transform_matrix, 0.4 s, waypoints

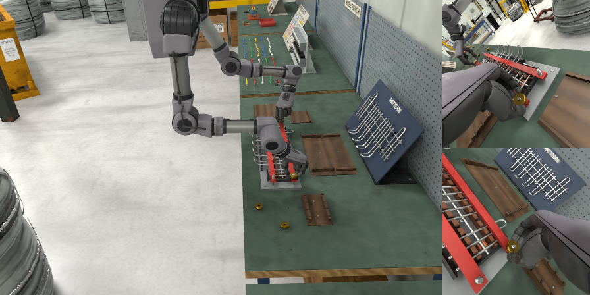R 419 -236 64, 0 -1 -100, 93 37 0, 26, tips 15 26 124, 22 69 125, 5 67 125, -12 41 58, -27 37 54. L 427 228 65, 0 1 -100, 46 89 1, 26, tips 16 -26 124, 22 -68 126, 5 -66 125, -11 -40 59, -27 -38 53. Base. Camera 213 -1455 955, -5 85 -52, 100 1 -7
right matrix: -0.366 0.931 0.002 0.419 0.931 0.366 -0.007 -0.236 -0.007 0.000 -1.000 0.064; gripper: 0.026; thumb: 0.015 0.026 0.124; index: 0.022 0.069 0.125; middle: 0.005 0.067 0.125; ring: -0.012 0.041 0.058; little: -0.027 0.037 0.054
left matrix: -0.890 0.456 0.002 0.427 0.456 0.890 0.009 0.228 0.002 0.009 -1.000 0.065; gripper: 0.026; thumb: 0.016 -0.026 0.124; index: 0.022 -0.068 0.126; middle: 0.005 -0.066 0.125; ring: -0.011 -0.040 0.059; little: -0.027 -0.038 0.053
base: 0.000 0.000 0.000

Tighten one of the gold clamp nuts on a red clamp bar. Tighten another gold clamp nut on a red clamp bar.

right matrix: -0.918 0.396 0.002 0.419 0.396 0.918 0.004 -0.237 0.000 0.004 -1.000 0.065; gripper: 0.036; thumb: 0.015 0.021 0.124; index: 0.023 0.072 0.125; middle: 0.005 0.073 0.125; ring: -0.012 0.040 0.065; little: -0.027 0.037 0.058
left matrix: -0.953 -0.304 -0.004 0.426 -0.304 0.953 0.005 0.229 0.002 0.007 -1.000 0.066; gripper: 0.036; thumb: 0.016 -0.021 0.124; index: 0.023 -0.073 0.125; middle: 0.005 -0.072 0.126; ring: -0.011 -0.040 0.064; little: -0.027 -0.038 0.057
